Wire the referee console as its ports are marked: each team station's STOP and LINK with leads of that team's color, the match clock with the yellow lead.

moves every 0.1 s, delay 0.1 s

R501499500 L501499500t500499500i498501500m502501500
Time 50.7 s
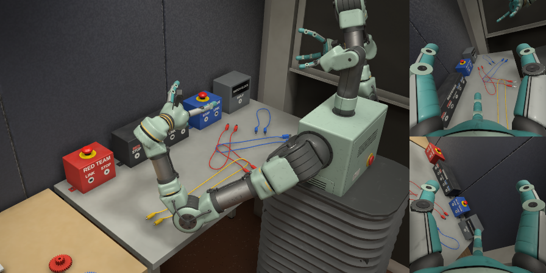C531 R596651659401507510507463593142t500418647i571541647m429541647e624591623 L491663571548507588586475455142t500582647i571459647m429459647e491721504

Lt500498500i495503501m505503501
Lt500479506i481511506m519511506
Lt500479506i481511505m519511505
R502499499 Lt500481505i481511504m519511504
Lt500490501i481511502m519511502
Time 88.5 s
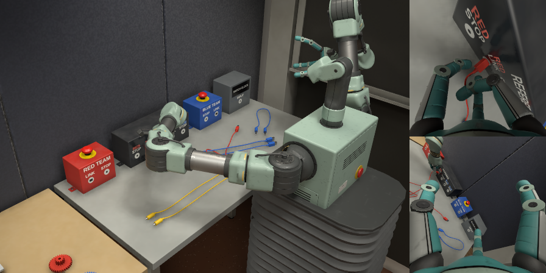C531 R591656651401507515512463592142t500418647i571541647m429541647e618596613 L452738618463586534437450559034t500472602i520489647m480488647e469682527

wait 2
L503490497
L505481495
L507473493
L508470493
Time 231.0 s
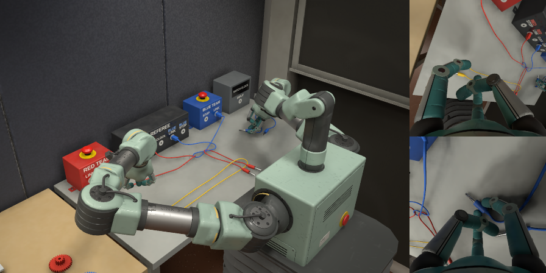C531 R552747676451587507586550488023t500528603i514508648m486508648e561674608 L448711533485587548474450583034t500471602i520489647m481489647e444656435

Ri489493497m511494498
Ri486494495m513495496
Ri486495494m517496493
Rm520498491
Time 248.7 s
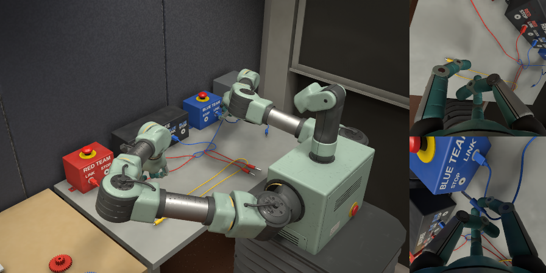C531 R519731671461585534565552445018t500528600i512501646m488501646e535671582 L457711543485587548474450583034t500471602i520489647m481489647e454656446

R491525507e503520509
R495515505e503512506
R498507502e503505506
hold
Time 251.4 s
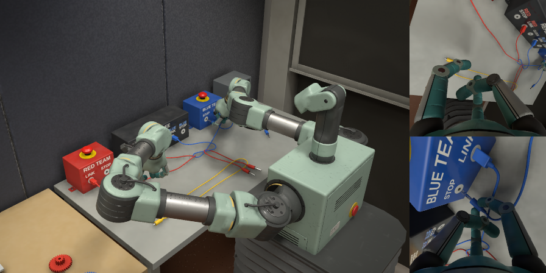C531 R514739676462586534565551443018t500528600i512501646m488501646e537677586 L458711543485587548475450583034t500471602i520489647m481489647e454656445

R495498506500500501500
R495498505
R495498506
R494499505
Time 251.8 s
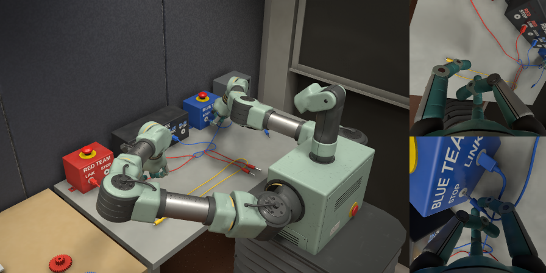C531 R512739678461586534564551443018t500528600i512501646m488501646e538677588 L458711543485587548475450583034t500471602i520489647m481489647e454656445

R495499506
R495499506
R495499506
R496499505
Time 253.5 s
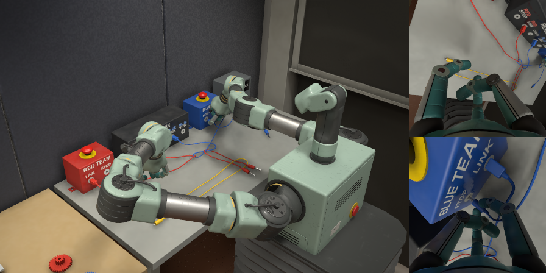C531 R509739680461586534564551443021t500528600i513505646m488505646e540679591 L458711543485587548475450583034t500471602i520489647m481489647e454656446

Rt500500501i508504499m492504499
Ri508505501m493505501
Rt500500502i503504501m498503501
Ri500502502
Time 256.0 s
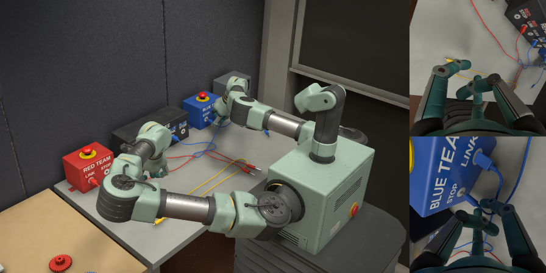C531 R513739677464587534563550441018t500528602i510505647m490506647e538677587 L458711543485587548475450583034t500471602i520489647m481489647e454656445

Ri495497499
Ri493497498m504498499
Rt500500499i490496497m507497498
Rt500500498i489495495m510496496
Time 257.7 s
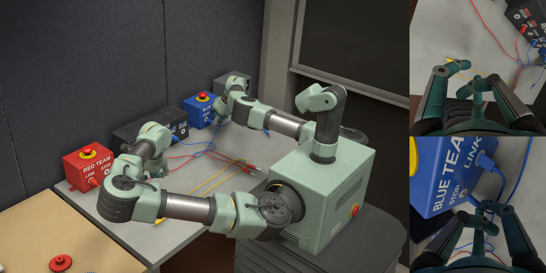C531 R512738678464587533563549440020t500528603i509510648m493509648e539678589 L458711543485586548475450583034t500471602i520489647m481489647e454656446

R491499509i493485496m502486496
R491499509t500500501i492483494m506482493
R489498509i492480492m508479492
R489499509i491481490
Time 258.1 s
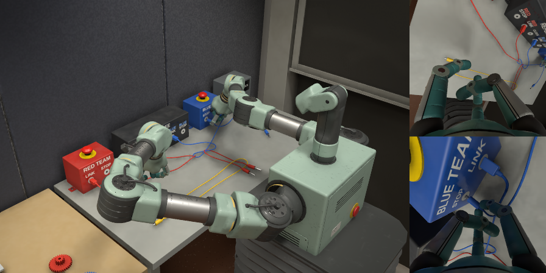C531 R510738680464587533564549440017t500528602i508504648m489504648e541679591 L458710543485586548475450583034t500471602i520489647m481489647e454656446

R491496508
R490496508t500500498i498503498
Ri497504497
R494499506502500501500i495513498
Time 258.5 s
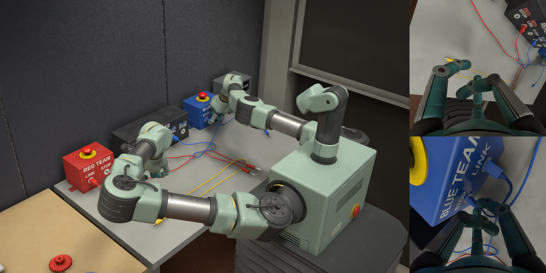C531 R508737681464587534564549441017t500528602i510500647m489499647e542680593 L458710543485586548475450583034t500471602i520489647m481489647e454656446

R501502499i491511497m505494496
R504501496i490509498
R506501494t500500501i488507499
Rt500500502i488503499
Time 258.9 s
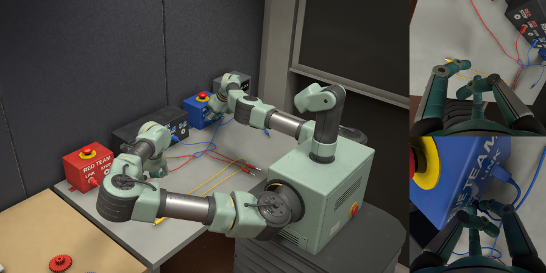C531 R508738683464586535563550441017t500528601i507507646m495490642e541679592 L457711543485587548475450583034t500471602i520489647m481489647e454656446

Ri489500499
Ri491499499
Rt500500498i494498499
Ri497499498
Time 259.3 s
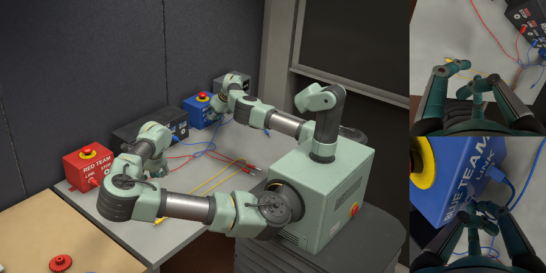C531 R509737682464586535563550441015t500528603i504504648m496488640e540679591 L458711543485587548475450583034t500471602i520489647m481489647e454656445

Ri502502499
R501499499500500500500i507506500
Ri507507500
Rt500500501i506508500
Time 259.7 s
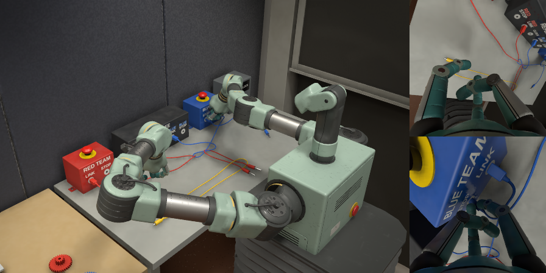C531 R509738681464586535563550441018t500528601i509504647m496488640e540679591 L458711543485587548475450583034t500471602i520489647m481489647e454656445

Ri501505499
Rt500500502i497498499
R502498500i508502499m495517504
Rm498516502
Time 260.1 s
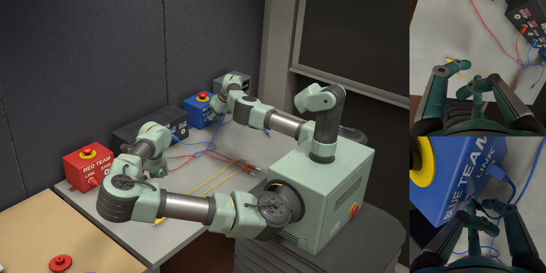C531 R509738682464586535563550441020t500528602i511509647m497488640e540679591 L458711543485587548475450583034t500471602i520489647m481489647e454656445

Rt500500498i508503500m496514502
Rm494513502
Rm493515503
Rm492517505
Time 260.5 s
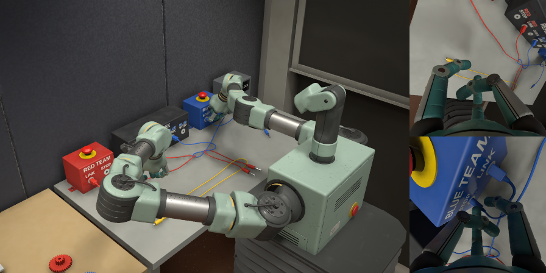C531 R509737682464586535563551441022t500528601i519511646m494502641e540679591 L458711543485587548475450583034t500471602i520489647m481489647e454656445

Rm488518507
Rt500500501m486515507
Rm482509507
Rt500500502m479504507
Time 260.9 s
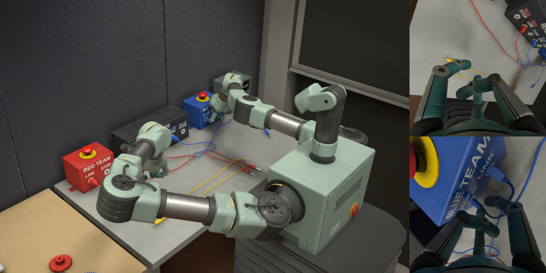C531 R510736682464586536563551441027t500528601i519511646m492511642e541679591 L458711543485587548475450583034t500471602i520489647m481489647e454656446

Rm477499506
Rm475497505
Rm496498501
Rm507501499
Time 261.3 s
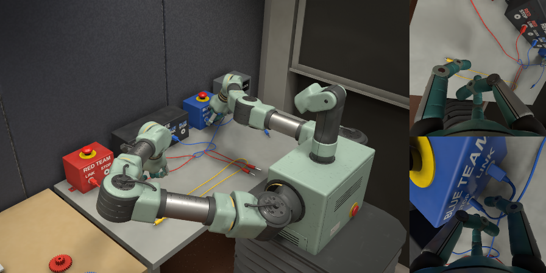C531 R509738682464587535563550441040t500528603i519511646m468510648e541679591 L457711543485587548474450583034t500471602i520489647m481489647e454656446

Rm512502499
Rm509501498
Rm505500499
R503494499
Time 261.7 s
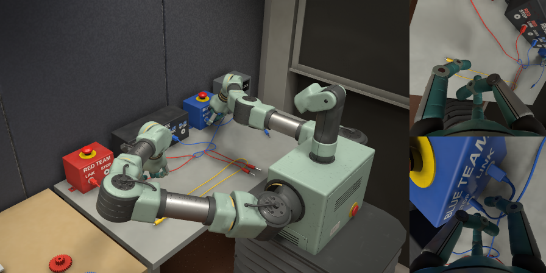C531 R509737682464586535563550441034t500528603i519511646m478512647e540679591 L458711543485587548475450583034t500471602i520489647m481489647e454656445

R505487497
R510476494
R515466490
R529465487498505499500
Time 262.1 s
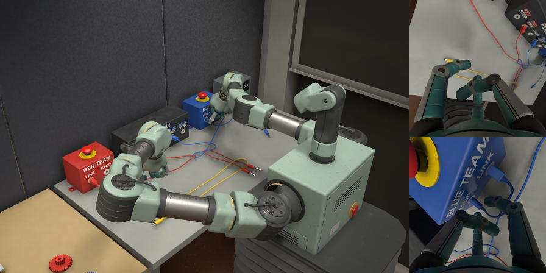C531 R511734681464586535563550441033t500528603i519511646m480512647e539675589 L458711543485587548475450583034t500471602i520489647m481489647e454656445

R543468485495511498500
R559477484492516496500
R568484484490519495500
R575490484489521494500
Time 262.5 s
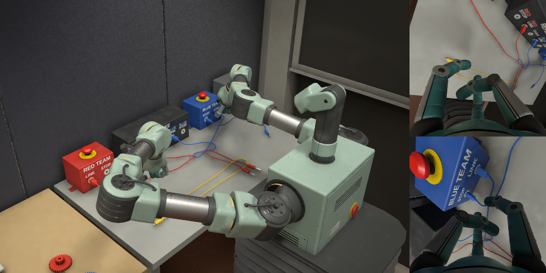C531 R523725677470589535558546433033t500528603i519511646m480512647e538668586 L458711543485587548475450583034t500471602i520489647m481489647e454656445

R577494483489522494500e505485503
R577500483489522494500
R576506483489522494500
R574516484489521495500
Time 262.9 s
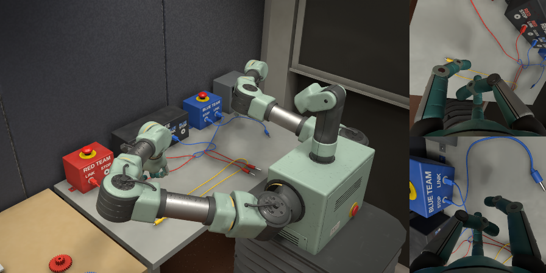C531 R546724672482594530543535417033t500528603i519511646m480512647e539664586 L458711543485587548475450583034t500471602i520489647m481489647e454656445

R570526485490520495500
R561531487491517496500
R549530489493513496500
R533522492495509497500
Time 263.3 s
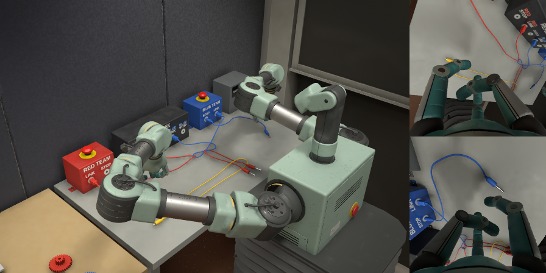C531 R567731667492597523526524407033t500528603i519511646m480512647e542667591 L458711543485587548475450583034t500471602i520489647m481489647e454656445

R519512495
hold
R504501499
hold
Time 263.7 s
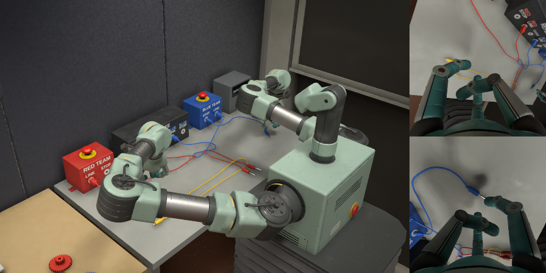C531 R573736666495598520521521405033t500528603i519511646m480512647e543669593 L458711543485587548475450583034t500471602i520489647m481489647e454656445

hold
hold
hold
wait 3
R501500500
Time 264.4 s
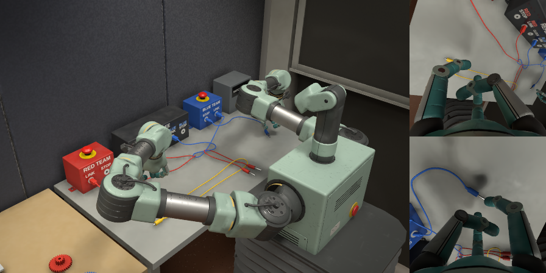C531 R573736666496598520521521404033t500528603i519511646m480512647e543669593 L458711543485587548475450583034t500471602i520489647m481489647e454656445

R500503503
R500509508
R498516514
R498521518
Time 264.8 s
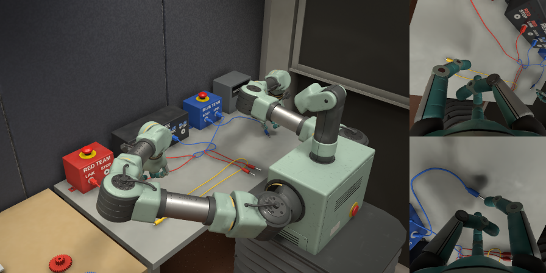C531 R573737667496598520521521404033t500528603i519511646m480512647e543671594 L458711543485587548475450583034t500471602i520489647m481489647e454656445

R497522517
R498520514
R499517509
R499514506
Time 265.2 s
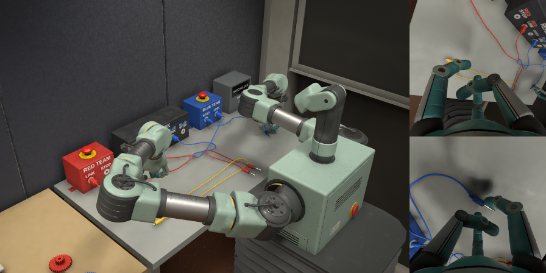C531 R572744672496598520521520404033t500528603i519511646m480512647e546677598 L458711543485587548475450583034t500471602i520489647m481489647e454656445

R500511504
R500508503
hold
hold
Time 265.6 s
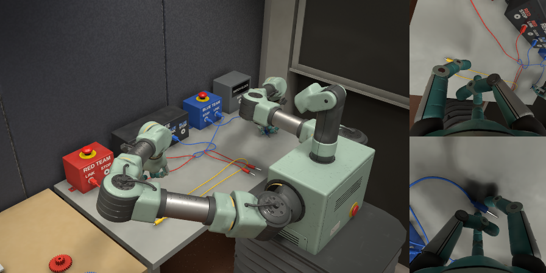C531 R572748674496598520521520404033t500528603i519511646m480512647e546679598 L458711543485587548475450583034t500471602i520489647m481489647e454656445

hold
Rm500499500
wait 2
R501500500m500499501
Ri501500501
Ri494496501m507496501
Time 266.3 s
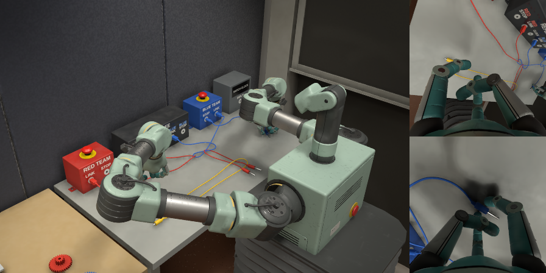C531 R571748674496598520521521404033t500528603i519511646m481511647e546680598 L458711543485587548475450583034t500471602i520489647m481489647e454656445

Ri492495501m508496501
Rm508496501
Ri492496500m509497500
Ri492496500m509497500
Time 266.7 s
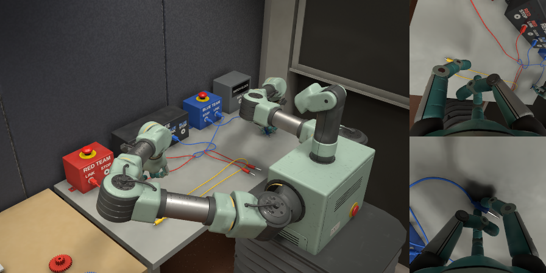C531 R571748674495598520521521404023t500528603i514507648m487507648e546679598 L458711543485587548475450583034t500471602i520489647m481489647e454656446

Ri491497500m509497500
Ri489497498m511497498
Ri488498497
Rm511498496
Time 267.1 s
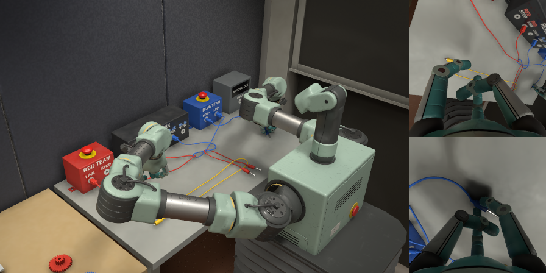C531 R571747674496598520521521404020t500528603i513505651m488505651e546679598 L458711543485587548475450583034t500471602i520489647m481489647e454656446

Ri488498496
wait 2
Ri487496494m513496494
Ri487496493m513496493
hold
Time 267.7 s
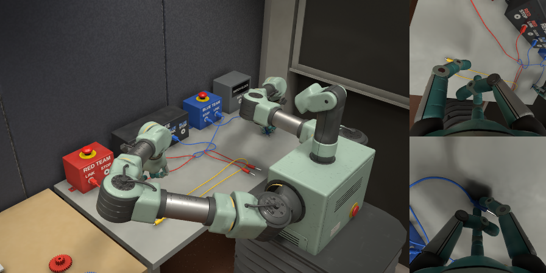C531 R571747674496598520521521404020t500528603i512504650m488504650e546679598 L458711543485587548475450583034t500471602i520489647m481489647e454656446

Ri487498495m512499495
Ri487500495
hold
hold
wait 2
